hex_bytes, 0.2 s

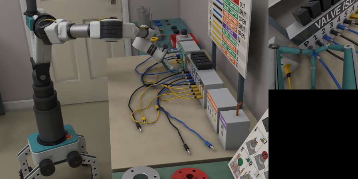R 231 835 1855, 82 52 -22, -56 69 -45, 11, tips 0 -8 164, 12 6 167, -12 7 167. Base. Camera 877, -3 45 89, 100 6 0

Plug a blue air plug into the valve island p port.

8027F580482180B7FCFFF80080F7F480C7ED8057ED7F180A800800800
